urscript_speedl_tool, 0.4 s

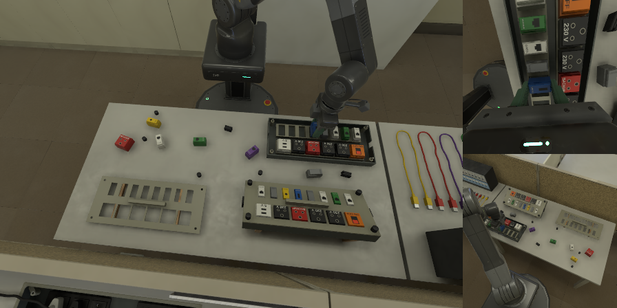R 279 658 398, 0 100 0, -10 0 -99, 44. Base. Camera 1430, -2 91 42, 100 2 0

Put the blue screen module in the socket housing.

speedl(in_tool([-0.002, -0.005, 0.023, -0.02, 0.01, -0.01]), a=5)
rq_move(181)
set_base([0.000, 0.000, 0.000])
